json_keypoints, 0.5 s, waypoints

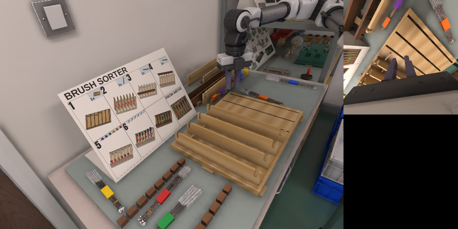R 611 37 942, -1 1 -100, -60 -80 0, 21. Base. Camera 312 673 1308, 58 -57 -58, -75 -65 -10
{"arm": {"points": [611.2, 36.2, 1062.2, 622.9, 53.2, 942.2, 598.3, 20.5, 942.2]}, "base": [0.0, 0.0, 0.000]}

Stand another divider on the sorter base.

{"arm": {"points": [648.2, -7.4, 1062.1, 665.2, 2.1, 942.2, 631.9, -16.3, 942.0]}}
